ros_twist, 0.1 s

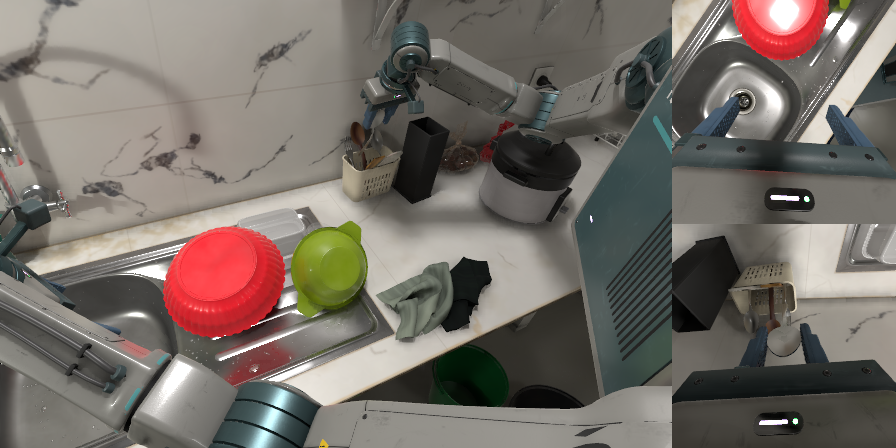R 480 -512 1070, 23 -31 -92, 69 72 -7, 39. L 733 124 1031, -12 -46 -88, -97 26 0, 110. Camera 344 347 1523, 17 -72 -67, -95 -31 9

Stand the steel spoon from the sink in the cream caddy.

right_twist: {linear: {x: -0.046, y: -0.060, z: -0.021}, angular: {x: -0.14, y: 0.11, z: 0.06}}
right_gripper: {position: 0.035}
left_twist: {linear: {x: 0.000, y: 0.000, z: 0.000}, angular: {x: 0.00, y: 0.00, z: 0.00}}
left_gripper: {position: 0.110}
